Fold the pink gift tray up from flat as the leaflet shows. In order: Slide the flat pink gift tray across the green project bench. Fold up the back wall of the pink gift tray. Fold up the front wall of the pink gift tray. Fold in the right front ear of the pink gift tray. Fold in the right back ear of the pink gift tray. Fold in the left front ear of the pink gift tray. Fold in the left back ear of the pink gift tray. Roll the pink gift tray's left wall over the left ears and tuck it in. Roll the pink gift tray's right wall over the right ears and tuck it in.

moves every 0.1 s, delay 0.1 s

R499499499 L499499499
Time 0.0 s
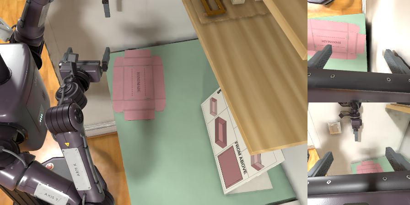C554 R450684434508517598599492493110e458730324 L452724537500600500495500600110e420639464

R499497499 L499496499
R498490499e500492500 L499489499e501491501
R498481499e499483500 L498481499e501482501
R498476499e500478500 L498477499e501478501
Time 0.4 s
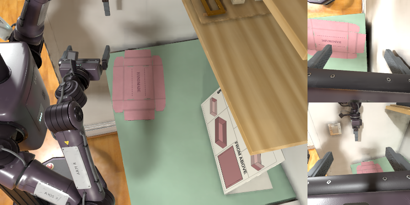C554 R450679434508517598599492493110e458725324 L452720537500600500495500600110e420635464

R498476499e500478500 L498476499e500479501
R499479499e499481499 L499478499e501480501
R499485499e497487498 L499484499e503482501
R499493499
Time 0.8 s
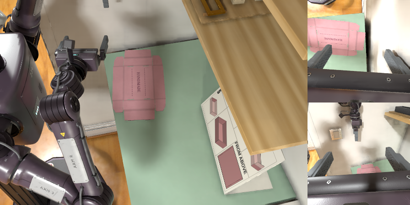C554 R449670434508517598599492493110e458716324 L452711537500600500495500600110e420626464

hold
hold
hold
L499498499
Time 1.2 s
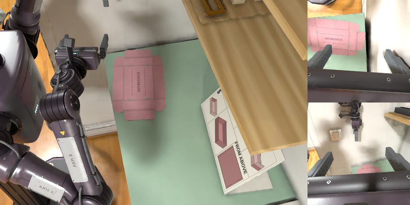C554 R450670434508517598599492493110e458716324 L452711537500600500495500600110e420626464

R499500498500500500460 L500500497500501499460
R502505499498502499460 L507508490501506498460
R506512500496505499460 L515517482501513496460
R510519500495507500500 L523525476501525495500
R514523501493508500460e499493492 L529530474502537493466
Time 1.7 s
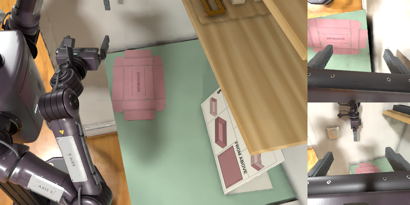C554 R452674434513521597599491488095e458715323 L457716532504600500510499600092e425628460

R516526501492509499460e498488487 L532531476503546493500
R517527500492509499460e498491490 L532531479505552493500
R516527499492509500460 L532530481506555492500
R516526499492509500460e500491494 L533530483507555492500
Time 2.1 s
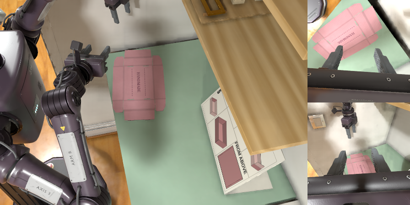C554 R459686435526532591597488477037e457711319 L471731522514599499573490568065e435636456

R516526498492509499470e499487492 L533529485509554491500
R516527497492509499500e500490495 L532527486509554491500
R515527496493509500500e500489496 L532525488511554491500
R514527496493509500500e501489497 L532524489512554490500
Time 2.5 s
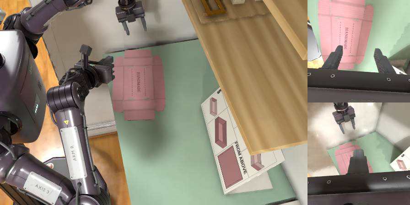C554 R467698434538542583593484466000e457706317 L486743515524597496596475490065e445646455

R514528495492509499500e502490500 L531523489513553490500
R514528494492509499500e501486501 L530522490514553489500
R514528492492509500500e502490501 L530521491515553488500
R514528491492509500500e502490504 L530520492515552488500
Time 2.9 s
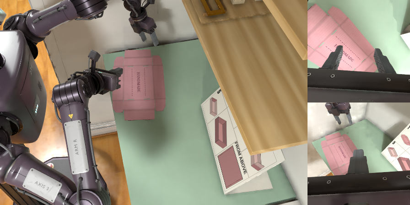C554 R474711432549550571587479455000e458701317 L501754511534594491553473419065e452658456

R513528492492509499500e504488505 L529519492517551488500
R513528492492509499500e504485506 L528518492518550487500
R512529490492509500500e504481506 L527517491518550486500
R512529488492509500500e503481507 L526516492519550485500
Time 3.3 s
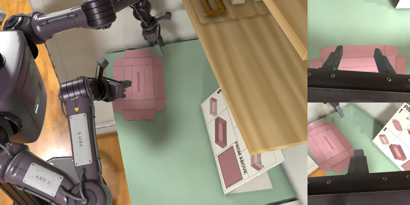C554 R481724429558558557580472447000e460693319 L514763508541590485475495403065e457670458

R513529488492509500500e505486510 L525516492520549484500
R513530489492509500500e506486514 L526515492520548483500
R513531487492509499500e505482515 L527514492521548482500
R513531486493509499500e505487515 L526513493522547481500
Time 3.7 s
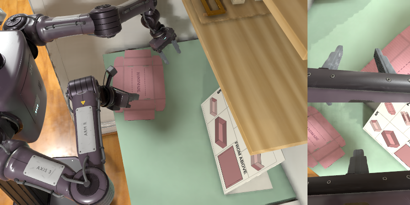C554 R487737424565564541572465440000e462686325 L526770504549584477420532450065e460682462

R512531485493509500500e505490517 L526513492523546480500
R512530485492509500500e505492520 L526512492522544480500
R510524487494507499500e504493517 L521510492518535483500
R506517491496505500500e503494514 L515506495513524487500
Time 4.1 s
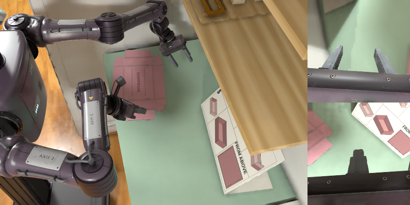C554 R493751418570567525563457435000e464682333 L538777501554578469424561522065e461693468

R501508494498503500500e501496507 L508501496507513493500
R498502497499501500500
hold
hold
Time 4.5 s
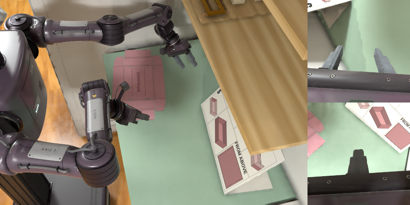C554 R495755416571567520561455434000e465681336 L542778500555577467435564540065e461695469

hold
hold
hold
R497499499 L497498499
hold
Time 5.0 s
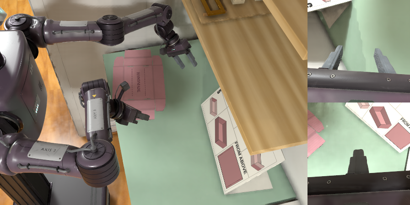C554 R495755416571567520561455434000e465681336 L542778500555577467435564540065e461695469

hold
hold
B500499501
B500495510
B501488526
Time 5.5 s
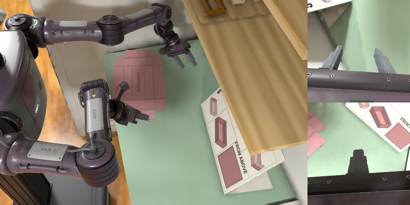C554 R494755416571567520561455435000e465681336 L541778501555576467434564539065e460695469

B502480542
B503473554
L499498497 B504470561
B504469562
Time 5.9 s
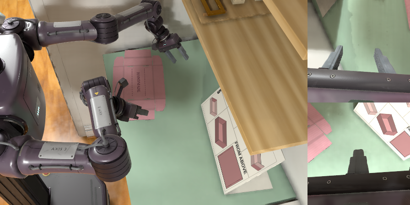C554 R493755424568567530569455444000e477681340 L528778514559577475430564530065e452695471

B503472557
B502478546
B502486530
B501495513
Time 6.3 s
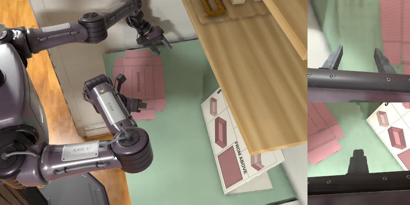C554 R492755431562567540578456455000e487681346 L512778526563577485426564518065e443695472

hold
hold
hold
L499498498501500500500
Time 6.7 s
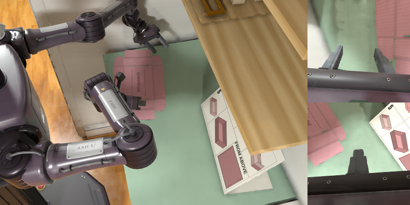C554 R491755433561567541578455456000e488681347 L510778528563576485426564517065e443695473

hold
hold
hold
hold
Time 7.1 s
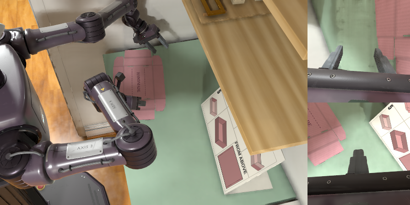C554 R491755432561567541578456456000e488681347 L510778527563577486426564518065e443695472

L499501499510510499500
L499504500520521498500
L500505498528531497500
L501504496534538497500
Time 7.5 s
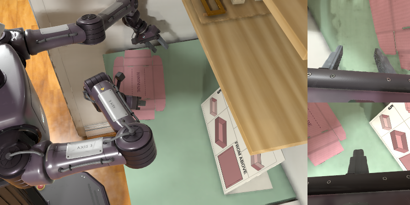C554 R491755432561567541578455456000e487681347 L510779528561578488434559546065e444699469

L500504496536541498500
L500504497535542498500e501516489
L499504498535543499500e500515491
L499503499534544500500
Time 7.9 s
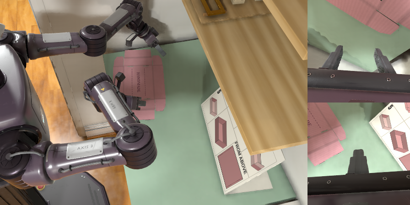C554 R491755432561567541578456456000e488681347 L511781527558581493483520597065e445706462

L499502499533543500500
L499502499531542500500e496522492
L498501500527537500500e492531494
L498500500522531500500
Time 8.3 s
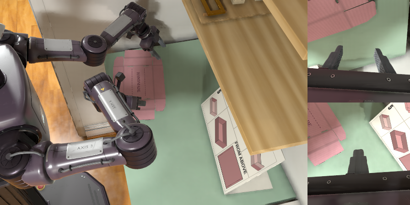C554 R491755432561567541578456456000e488681347 L511783527554584497546473585065e443716458

L498500499519528501500
L498500499522533501500
L498501499527541501500
L497501498529546501500
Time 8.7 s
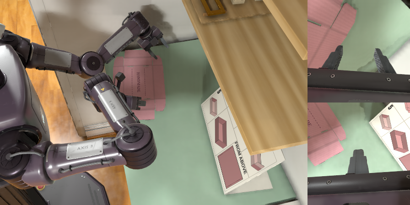C554 R491755432561567541578456456000e488681347 L511783527552586499579453539065e433736457

L496500498529548501500
L494500498530549501500
L493499498529549500500
L492499497528548500500
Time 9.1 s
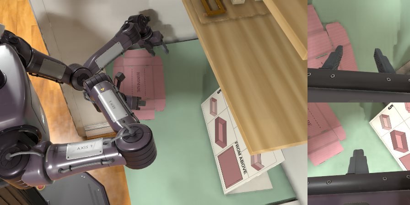C554 R491755432561567541578456456000e487681347 L509784525548588501579458455065e421749459

L490500497528548500500
L489500497527549500500
L487500497527550501500
L485501497527549501500
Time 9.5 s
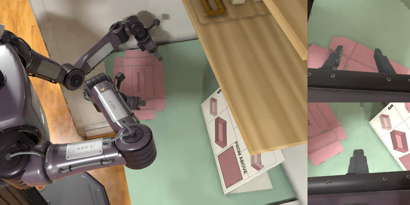C554 R491755432561567541578456456000e488681347 L505785524547588503522491403065e412752468

L483501498525547500500e472491549
L480502498521542500500e466486553
L478503499516534501500e464483549
L478503500e468485538
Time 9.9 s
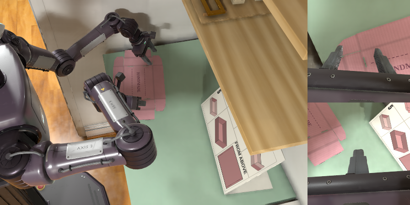C554 R491755432561567541578456456000e488681347 L497788522547588504457527414065e397748488

L478501501496495499500e474491523
L479500503486477498500e477494514
L479500505481467497500e480496510
L480501506481467498500
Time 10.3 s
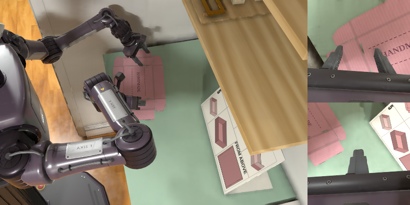C554 R491755432561567541578456456000e488681347 L488789524547588503470519407065e385746495

L484501505485473499500
L490500502490483499500
L495499500496493499500
L499498499
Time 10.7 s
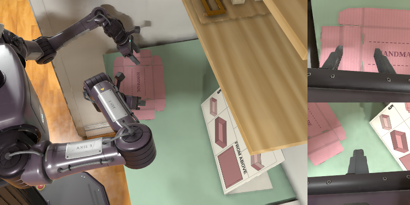C554 R491755432561567541578455456000e488681347 L482790525548588502504500400065e382748494

hold
hold
L500515501500500504500
L500529503500500508500
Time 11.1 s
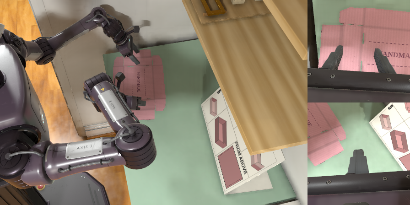C554 R491755432561567541578455456000e488681347 L482791526548588502504500400065e383748494

L500525502
L499515500
L498509499
L497506498
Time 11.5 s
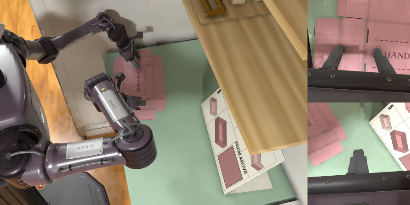C554 R491755432561567541578456456000e488681347 L482801527543590502504500400065e384747494

L498507495500500501500
L500507490e503505494
L502506482e503507491
L504506476
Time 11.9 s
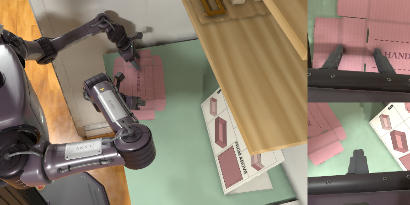C554 R491755433561567541578455456000e488681347 L482801525543590502505500400064e385749493

L504506474
L505507475
L505507476
L504506476
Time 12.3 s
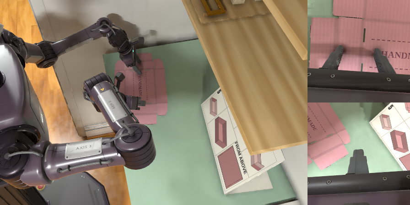C554 R491755432561567541578455456000e488681347 L485801517543590502505500400065e385751490

L503506476
L504506476e503508490
L505506475
R501500499 L505506474
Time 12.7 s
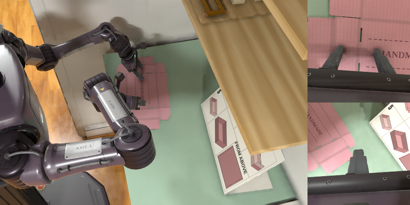C554 R491755432562567541578455456000e488681347 L487801508543590502505500400065e386753487

R507502502501496503500 L505506475
R515506505503493505500 L505507477
R523509508504491506500 L506507476
R528512510503491507500 L506507475
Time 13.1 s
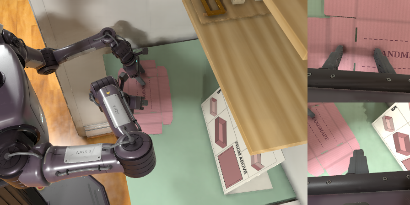C554 R495757434555569546583460460000e488684336 L489801500543590502505500400064e387755484

R531512512503491506500 L505507476e504505489
R530512513504490506500 L504507476
R530512512504490506500 L503507476
R530512511504491506500 L504506475
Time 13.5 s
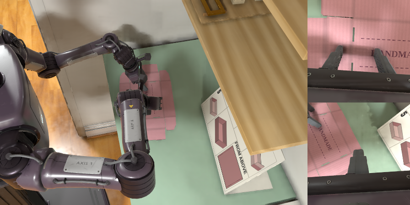C554 R509762440541572556591470471000e488688329 L492801492543590502505500400065e389756481

R530512511504491506500 L504506475
R530512511504491506500 L504506476
R529514510504491506500 L503507476
R528516510504491506500 L504507477e503504491
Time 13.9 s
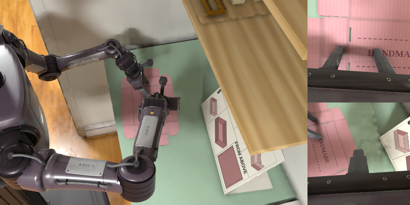C554 R522768445527572564596480482000e488693332 L494801483543590502504500400065e390758478

R525518509503491506500 L504507478
R522522508503491506500 L504506476
R516527507504491506500 L503507476
R510531504504492506500 L503507476
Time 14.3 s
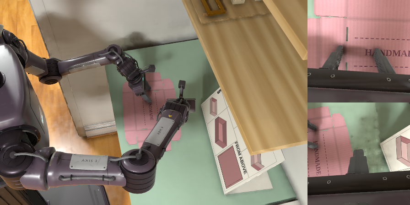C554 R533777450510570570599490495000e488700341 L497801475543590502505500400064e392759474

R505530501503492506500 L503507479
R501526500503492505500 L501507484
R500521500502494504500 L499508493
R500516499501497502500 L498509498
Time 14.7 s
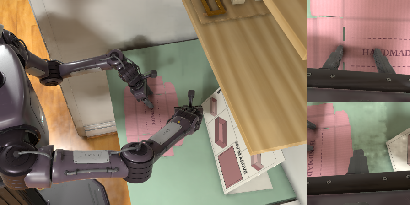C554 R535790451495567574600499507000e486710351 L498801469543590502505500400064e392759473

R499508499 L498509500
R499503499
hold
hold
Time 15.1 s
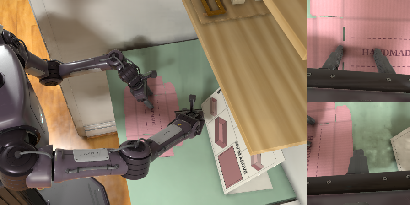C554 R534793450493567574600500509000e485711353 L498801469543590502505500400064e392759473

hold
hold
R500500501
hold
hold
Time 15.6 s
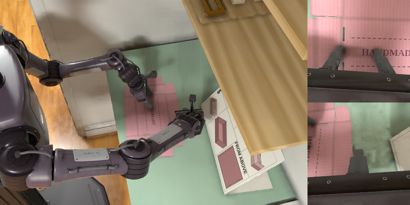C554 R535793451494567574600500509000e485711353 L498801469543590502505500400064e392759473

hold
R500511499
R501520498500499500500
R498519498
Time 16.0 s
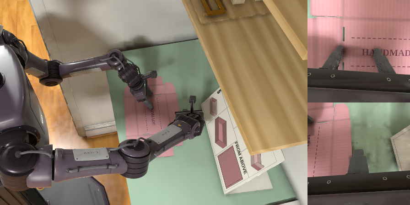C554 R535798450493567574600500510000e483715356 L498801469543590502505500400064e392759473

R496512498
R494507498
R492502499
R492500499
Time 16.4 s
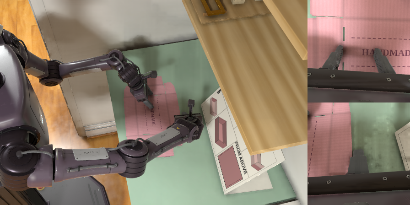C554 R534800450494566574600499509000e483716355 L498801469543590502505500400064e392759473

R494496500
R496491500
R495487500
R493486500
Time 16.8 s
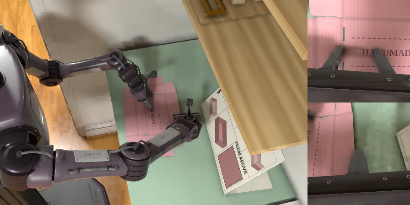C554 R532798450494567574600499509000e485713352 L498801469543590502504500400064e392759473

R492486500
R493491500
hold
hold
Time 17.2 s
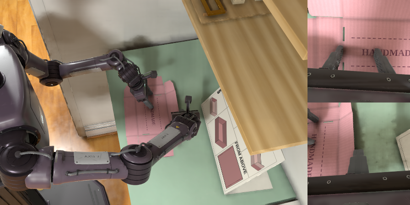C554 R531794450494567574600499509000e486711349 L498801469543590502504500400064e392759473

hold
R505506501
R512513502
R509514501
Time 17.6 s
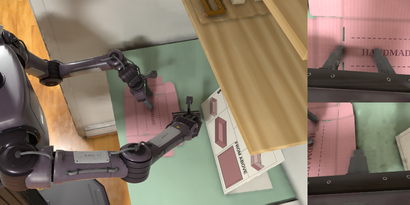C554 R533797450493567574600500510000e484713353 L498801469543590502504500400064e392759473

R501512499
R495507498
R493502499
R494494499
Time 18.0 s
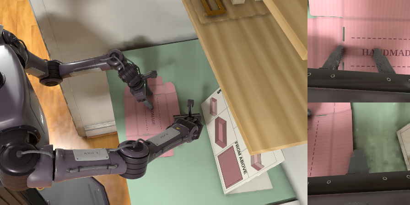C554 R533800450493567574600500510000e484715354 L498801469543590502504500400064e392759473

R494489499
R492487499
R490487499
R488487499
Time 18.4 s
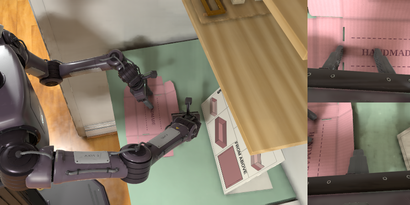C554 R530795449494567574600499509000e486711349 L498801469543590502504500400064e392759473

R486487499
R484490499
R482493499
R479497499
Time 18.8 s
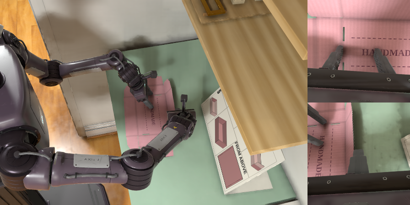C554 R525790449494567574600499509000e487708343 L498801469543590502504500400064e392759473

R477501498
R477505498
R480508499
R482511499
